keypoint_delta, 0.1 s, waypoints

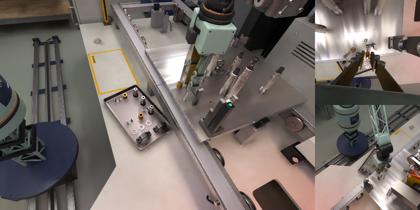R 167 419 445, -1 100 0, 15 0 -99, 25. Base. Camera 727, 7 79 61, 100 -9 0

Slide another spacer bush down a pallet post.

R500521500503500494501500505 B500500500
